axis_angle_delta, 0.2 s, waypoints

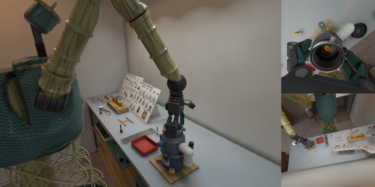R 595 -431 236, -2 1 -100, -82 -57 1, 99. Base. Camera 175 -1021 667, 36 88 -32, 91 -41 -7

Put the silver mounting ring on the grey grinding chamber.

position: 0.0 0.1 -1.2; rotation: 0.10 -0.98 0.20 0.3; gripper: 8.5
base: 0.0 0.0 0.0
